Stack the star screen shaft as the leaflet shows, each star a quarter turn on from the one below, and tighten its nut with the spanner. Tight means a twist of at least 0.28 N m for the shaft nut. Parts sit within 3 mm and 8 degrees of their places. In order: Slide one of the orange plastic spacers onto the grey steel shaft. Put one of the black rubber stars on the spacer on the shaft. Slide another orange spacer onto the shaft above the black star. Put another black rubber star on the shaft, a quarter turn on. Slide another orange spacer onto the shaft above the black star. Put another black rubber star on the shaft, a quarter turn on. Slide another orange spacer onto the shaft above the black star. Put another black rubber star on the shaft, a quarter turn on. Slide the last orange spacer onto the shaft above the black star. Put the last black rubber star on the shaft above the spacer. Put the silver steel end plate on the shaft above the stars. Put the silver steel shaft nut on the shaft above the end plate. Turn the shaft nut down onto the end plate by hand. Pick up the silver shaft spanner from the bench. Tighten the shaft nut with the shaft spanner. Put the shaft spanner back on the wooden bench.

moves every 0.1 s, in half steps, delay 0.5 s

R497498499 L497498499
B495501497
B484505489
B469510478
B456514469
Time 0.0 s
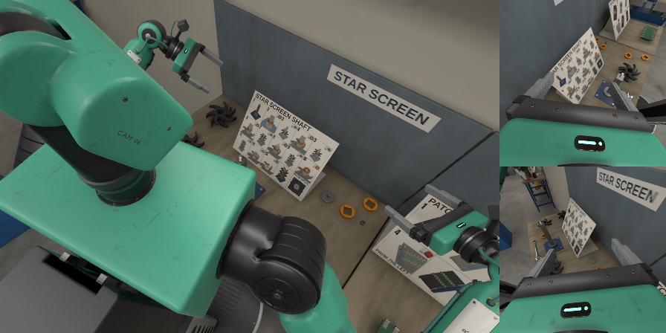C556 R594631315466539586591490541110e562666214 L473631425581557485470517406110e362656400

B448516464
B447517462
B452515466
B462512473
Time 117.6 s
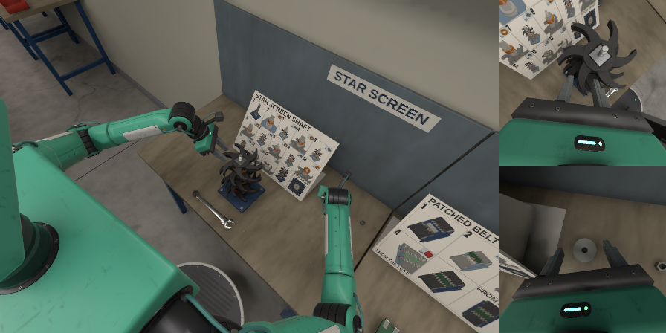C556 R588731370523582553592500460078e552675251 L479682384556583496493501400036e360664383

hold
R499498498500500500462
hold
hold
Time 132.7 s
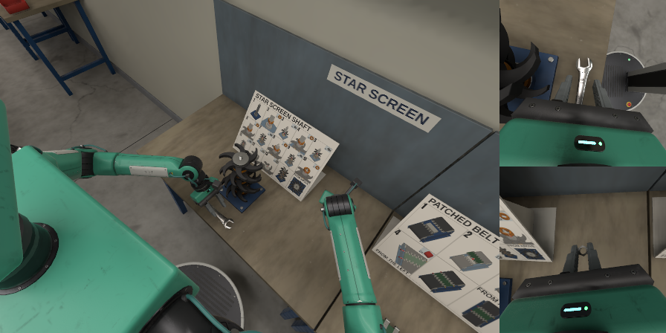C556 R582710352531582549584500446018e562665232 L472727347540584464433500426042e357676370

R404450527500462500500
R403448525500462500500
R405448525501462502500
R405448525501462502500
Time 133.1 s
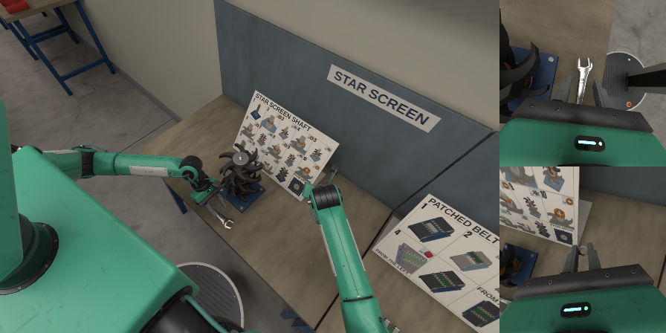C556 R562699358516582555596500472018e564663235 L472727347540584464433500426042e357676370

R404450523500462500500
R404448523500462500500
R404448523500462500500
R404448523500462500500
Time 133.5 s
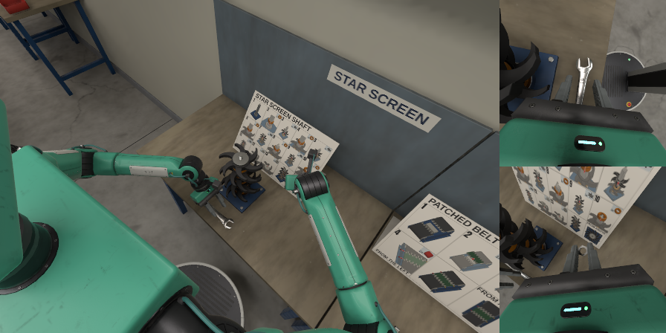C556 R542689364501582558600499500018e565662242 L472727347540584464433500426042e357676370

R406448522500462500500
R410450521500462500500
R421460517500468500500
R439472512500474500500
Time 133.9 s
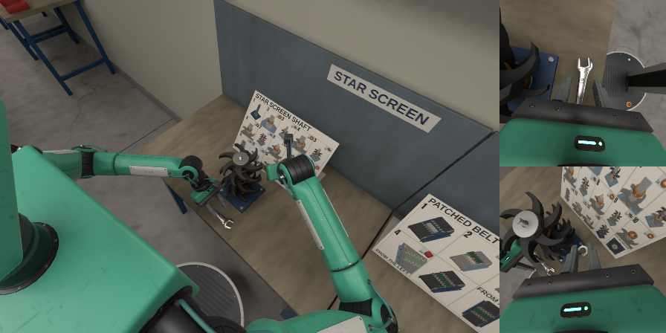C556 R522678369484582556596500527018e564660254 L472727347540584464433500426042e357676370

R464492506501484502500
R485508501
R496514499
R499510498500500500500
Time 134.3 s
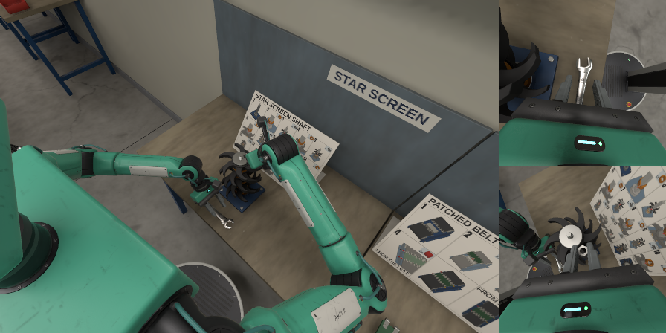C556 R502668374470582549585499553018e562657269 L472727347540584464433500426042e357676370

hold
hold
hold
hold
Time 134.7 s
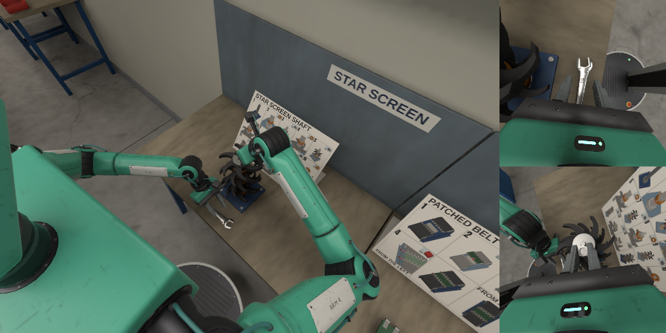C556 R496668375465582546580500561018e560656275 L472727347541584464433500426042e357676370

hold
R501498496
hold
hold
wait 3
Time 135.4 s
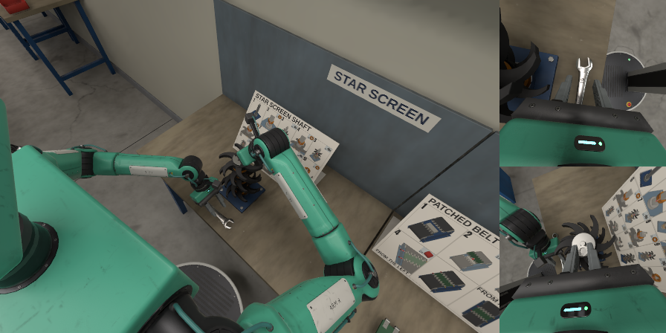C556 R496669375465582546580500561018e559657275 L472727347541584464433500426042e357676370

hold
R492502507
R487506517
R485510518
R489512512
R493512504
R498512501500500500500
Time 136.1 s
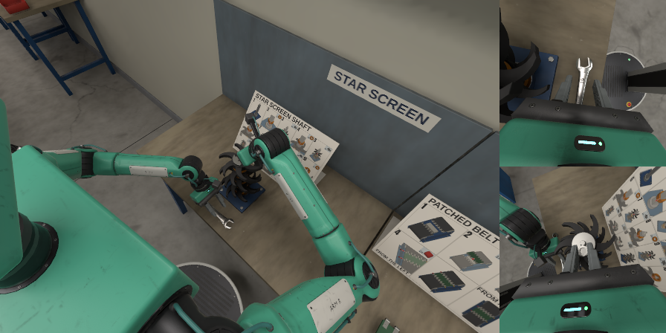C556 R496669375465582546580500561018e559657275 L472727347541584464433500426042e357676370

R499512498
R499510498
R499510498
R499508498
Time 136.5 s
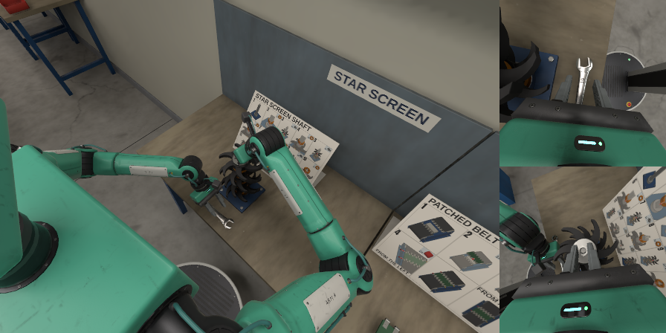C556 R493671379465582546580500561018e557658278 L472727348541584464433500426042e357676370

R499504498
hold
hold
R499502498500500500518
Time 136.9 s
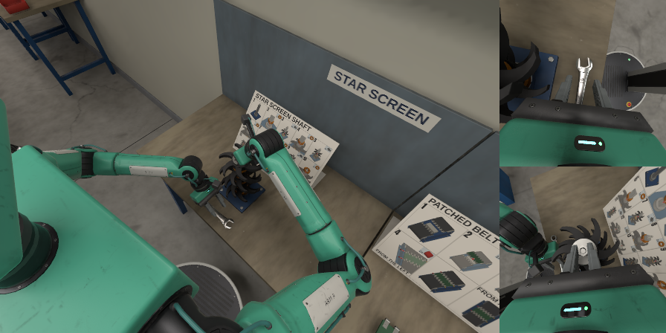C556 R493674379465582546579500561018e556659278 L472727347541584464433500426042e357676370

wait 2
R499496498499500498500
R499496496496496495500
R499498496493490492500
R499500498489484485500
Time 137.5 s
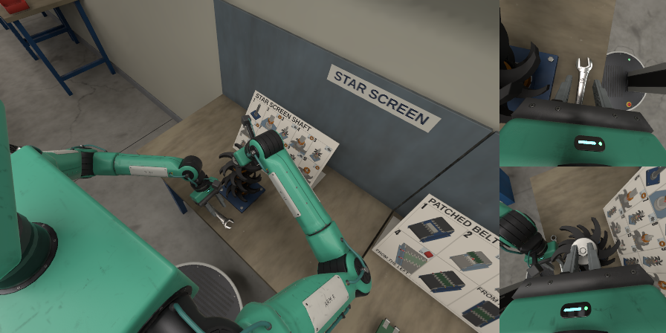C556 R493675379465582546579500561026e556659277 L472727347541584464433500426042e357676370

R501500497485480480500
R501500496482476478500
R501498496482476477500
R501498496482476477500
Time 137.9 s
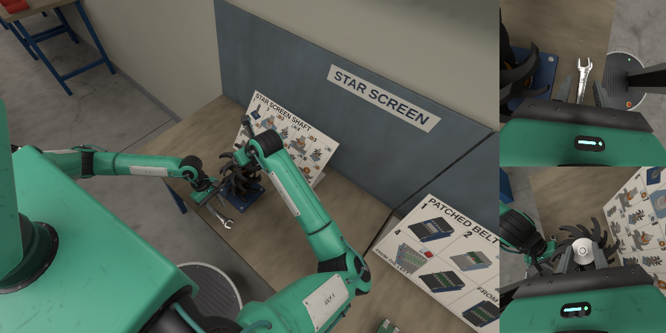C556 R493675379466583544579500562036e556658278 L472727347541584464433500426042e357676370

R501498496482476477500
R503498495482476477500
R503496495482476477500
R503496495482476478500
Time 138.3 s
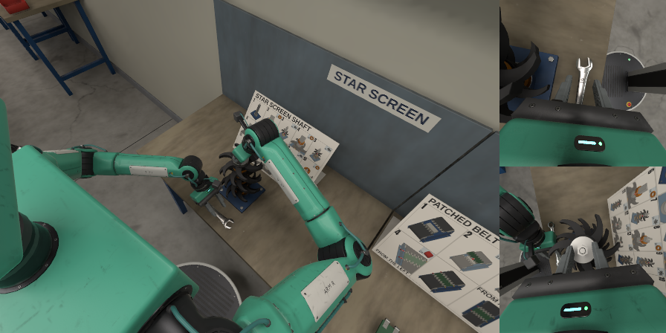C556 R493675378472591531569497572036e556652286 L472727348541584464433500426042e357676370

R503496497485478480500
R503498497489484485500
R501498496492482488500
R501498497496452493500
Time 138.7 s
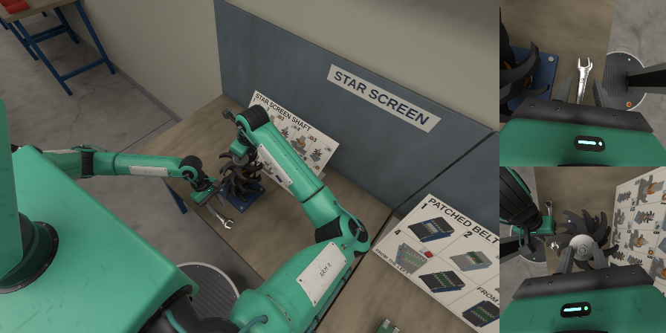C556 R493675378484598514554496584036e554644296 L472727347541584464433500426042e357676370

R501498497499416498500
R501498497501398502500
R501498496501394502500e509480501
R499498496500394500500
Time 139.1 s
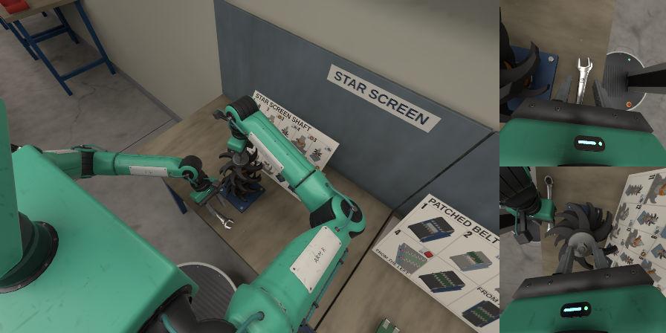C556 R494675378497600502540499592036e550638304 L472727348541584464433500426042e357676370

R499498498500392500500
R501498497500394500500
R501498497500400500500
R501498496500436500500e501494502
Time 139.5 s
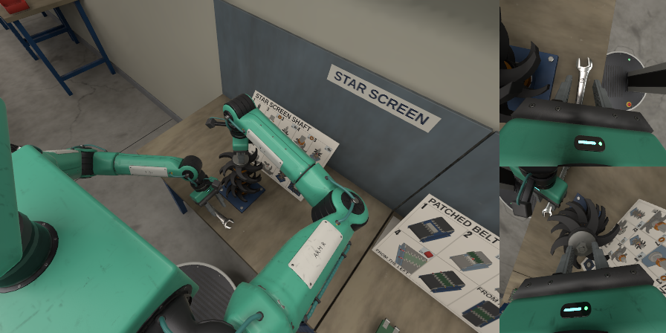C556 R494675378500600500489500599036e551632305 L472727347541584464433500426042e357676370

hold
hold
R499498498
hold
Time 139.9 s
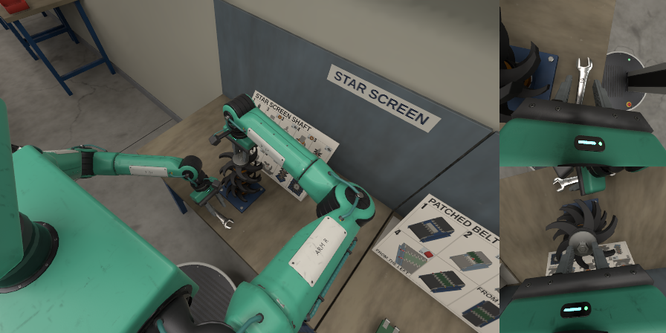C556 R494675378500600500422500563036e553627306 L472727348541584464433500426042e357676370

hold
hold
R499500498
R497502499498500501479
hold
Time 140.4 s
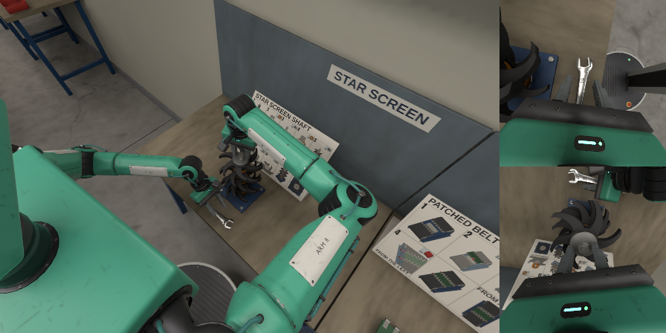C556 R494675378500600500408500538036e553627306 L472727347541584464433500426042e357676370

hold
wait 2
R499500496
R499502496502506499500
R499502496502544499500
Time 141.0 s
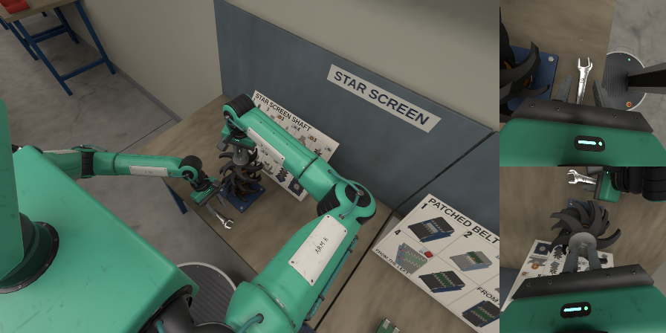C556 R493675378500600500408500539019e553627306 L472727347541584464433500426042e357676370

R499502496500584500500
R499502496500604500500
R499502498500608500500
R497502499500608500500e489530497
R497502499502608499500
R497500499502610499500
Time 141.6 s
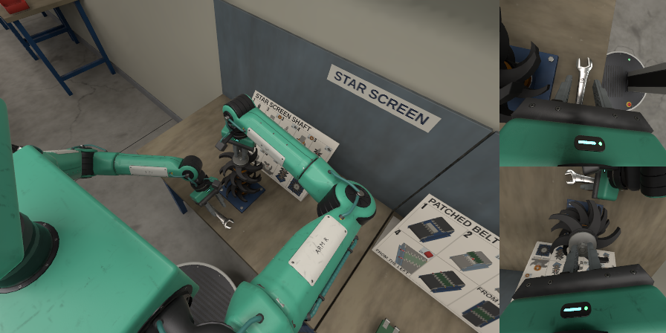C556 R493676378500600500413500550018e553627306 L472727347541584464433500426042e357676370

R497500499500610500500
R498500501500610500500e497502503
R496500501502608499500
R496500501501608497500e496504501
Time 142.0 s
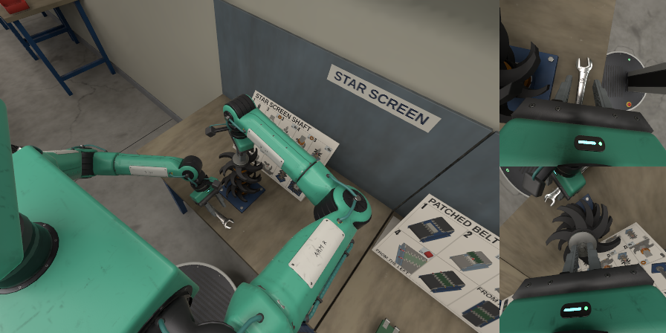C556 R494676378500600500472500596018e551632306 L472727347541584464433500426042e357676370

R499500503502610499500e501494502
R499500503502610499500
R499500503502608499500e494508502
R499500503502608499500e499498503
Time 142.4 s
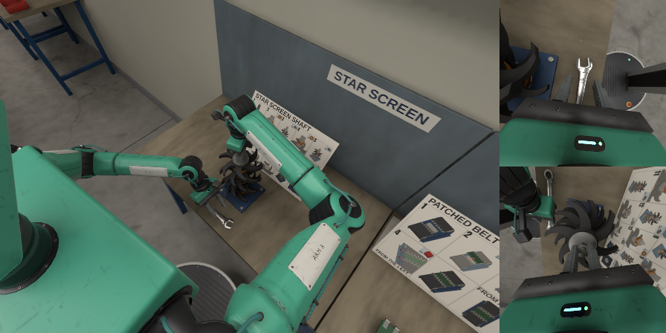C556 R494676377500600500549501587018e550635305 L472727347541584464433500426042e357676370

R499500503502608499500
R501500504501610497500e496504501
R501500504501610497500e501492504
R501500504501608497500
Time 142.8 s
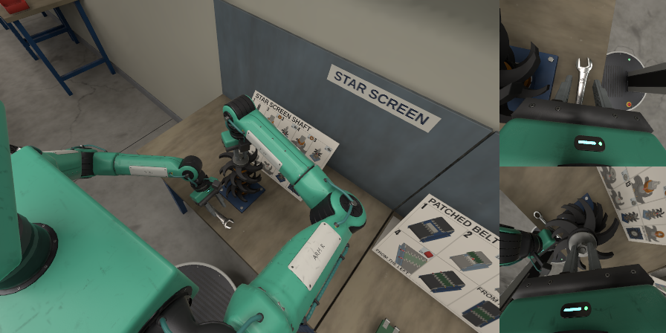C556 R493676377500600499596500527018e550635305 L472727347541584464433500426042e357676370

R501500504501608497500e496504501
R503500501501608497500e501494502
R503500501501610497500
R503498501501610497500
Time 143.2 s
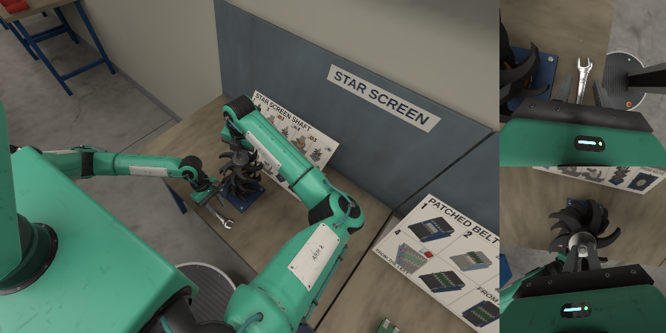C556 R493676377499600499587500450018e550636305 L472727347541584464433500426042e357676370

R503498501501604497500
R502498499501566497500
hold
R502498499
